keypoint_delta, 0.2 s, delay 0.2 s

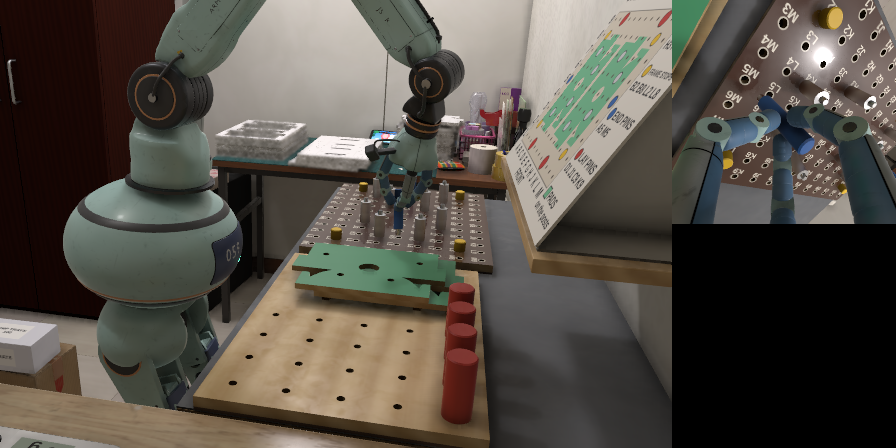R 128 321 1088, -15 94 31, 4 -30 95, 14, tips 0 -12 145, 13 4 146, -18 8 147. Base. Camera 1311, 1 32 95, 100 -3 0

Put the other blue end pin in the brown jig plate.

R497519448497479561496480531i497500499m503499499
